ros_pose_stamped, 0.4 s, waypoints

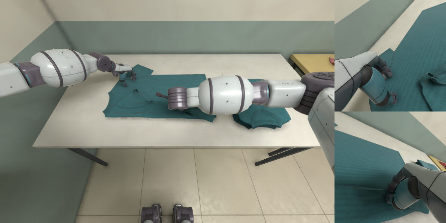R 613 -91 829, 1 -1 -100, 83 -56 1, 0, tips 22 52 150, 30 70 154, 6 68 152. L 846 266 822, 2 -1 -100, -83 56 -2, 50, tips 21 -23 153, 30 -93 155, 6 -93 154. Base. Head 0 56. Camera 183 0 1438, 56 0 -83, 0 -100 0
right_pose: {position: {x: 0.6133, y: -0.0913, z: 0.8288}, orientation: {x: 0.884, y: 0.468, z: 0.001, w: 0.007}}
right_gripper: {position: 0.0000}
right_thumb: {thumb_x: 0.0221, thumb_y: 0.0518, thumb_z: 0.1505}
right_index: {index_x: 0.0304, index_y: 0.0703, index_z: 0.1543}
right_middle: {middle_x: 0.0061, middle_y: 0.0676, middle_z: 0.1525}
left_pose: {position: {x: 0.8462, y: 0.2657, z: 0.8222}, orientation: {x: -0.470, y: 0.882, z: -0.010, w: 0.006}}
left_gripper: {position: 0.0499}
left_thumb: {thumb_x: 0.0214, thumb_y: -0.0226, thumb_z: 0.1532}
left_index: {index_x: 0.0297, index_y: -0.0929, index_z: 0.1545}
left_middle: {middle_x: 0.0056, middle_y: -0.0930, middle_z: 0.1544}
base: {forward: 0.0000, left: 0.0000, turn_left: 0.000}
head: {pan: 0.002, tilt: 0.981}

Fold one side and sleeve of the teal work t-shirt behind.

right_pose: {position: {x: 0.6087, y: -0.0948, z: 0.8449}, orientation: {x: 0.862, y: 0.507, z: -0.007, w: -0.013}}
right_thumb: {thumb_x: 0.0241, thumb_y: 0.0668, thumb_z: 0.1439}
right_index: {index_x: 0.0293, index_y: 0.0533, index_z: 0.1473}
right_middle: {middle_x: 0.0064, middle_y: 0.0633, middle_z: 0.1505}
left_pose: {position: {x: 0.8463, y: 0.2660, z: 0.8201}, orientation: {x: -0.474, y: 0.880, z: -0.014, w: 0.009}}
left_gripper: {position: 0.0504}
left_thumb: {thumb_x: 0.0220, thumb_y: -0.0226, thumb_z: 0.1526}
left_middle: {middle_x: 0.0057, middle_y: -0.0930, middle_z: 0.1543}
base: {forward: -0.0002, left: 0.0000, turn_left: 0.000}
head: {pan: 0.004, tilt: 0.979}
